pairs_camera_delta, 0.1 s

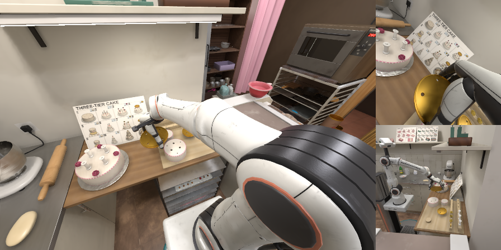R -197 66 698, 1 74 67, -66 -50 57, 136, tips 21 -24 170, 30 151 176, 5 151 177, -18 146 173, -40 142 148. Base. Camera 1599, 0 -75 -66

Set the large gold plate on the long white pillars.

position x=-54 y=+6 z=-16 rotation rx=-0.5 ry=-1.0 rz=+0.4 thumb thumb_x=+0 thumb_y=+6 thumb_z=+2 index index_x=-1 index_y=-7 index_z=+2 middle middle_x=+0 middle_y=-2 middle_z=+0 ring ring_x=+1 ring_y=+0 ring_z=+0 little little_x=+0 little_y=+3 little_z=-1 | base forward=+0 left=+0 turn_left=+0.0
